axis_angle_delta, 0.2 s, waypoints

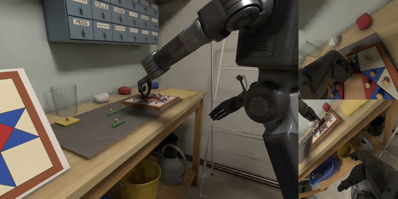R 255 -9 -9, -21 87 -45, 91 0 -42, 96, tips 15 -12 123, 21 106 124, 4 106 125, -13 107 122, -28 104 102. L 597 261 44, 0 0 -100, -62 -78 0, 1, tips 15 -34 124, 16 -57 126, 7 -44 68, -10 -41 61, -21 -40 55. Base. Camera -390 665 305, 88 -39 -26, -41 -91 -1

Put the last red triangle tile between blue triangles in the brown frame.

right position: 0.0 0.0 0.0
left position: 0.2 0.5 0.0; rotation: 0.00 0.00 1.00 4.5; gripper: 0.0; thumb: 0.1 -0.3 -0.1; index: 0.1 0.5 -0.1; middle: 0.0 0.0 0.0; ring: 0.0 0.0 0.0; little: 0.1 0.0 0.1
base: 0.0 0.0 0.0
